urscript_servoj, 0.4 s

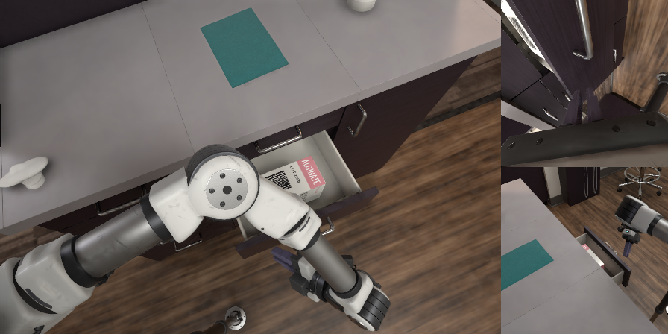R joints 75 97 131 85 71 106 -74, 225 -410 754, 69 46 -56, -64 1 -77, 10. Torso joints 605. Camera 149 -363 1469, 40 -9 -91, -37 -93 -7
servoj([1.3076, 1.6858, 2.2855, 1.4896, 1.2474, 1.8460, -1.2946])
rq_move(233)
set_torso([0.605])

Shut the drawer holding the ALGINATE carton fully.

servoj([1.2722, 1.6560, 2.3222, 1.4902, 1.2943, 1.8057, -1.2749])
rq_move(254)
